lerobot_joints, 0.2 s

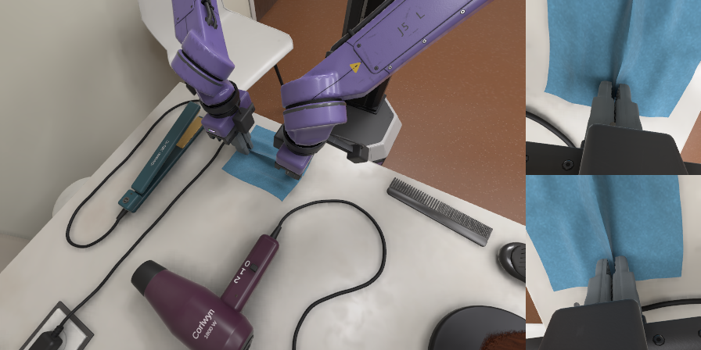R joints 84 12 76 52 -55 -82 -29, 621 -63 775, 0 14 -99, 100 1 0, 6. L joints 98 4 44 53 -26 -67 -40, 620 62 775, 0 -14 -99, -100 -1 0, 6. Torso joints 691. Camera 830 180 1241, -32 -32 -89, -52 84 -12
{"right_j1.pos": 84.1, "right_j2.pos": 12.1, "right_j3.pos": 75.6, "right_j4.pos": 52.5, "right_j5.pos": -55.0, "right_j6.pos": -81.7, "right_j7.pos": -28.8, "right_grip.pos": 7, "left_j1.pos": 97.9, "left_j2.pos": 4.0, "left_j3.pos": 43.8, "left_j4.pos": 52.7, "left_j5.pos": -26.4, "left_j6.pos": -66.7, "left_j7.pos": -40.0, "left_grip.pos": 6, "t1.pos": 691.3}

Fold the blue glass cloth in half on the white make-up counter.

{"right_j1.pos": 84.0, "right_j2.pos": 12.3, "right_j3.pos": 75.6, "right_j4.pos": 52.4, "right_j5.pos": -55.0, "right_j6.pos": -81.6, "right_j7.pos": -29.1, "right_grip.pos": 1, "left_j1.pos": 97.5, "left_j2.pos": 3.6, "left_j3.pos": 43.8, "left_j4.pos": 52.4, "left_j5.pos": -26.5, "left_j6.pos": -66.5, "left_j7.pos": -39.9, "left_grip.pos": 1, "t1.pos": 690.9}
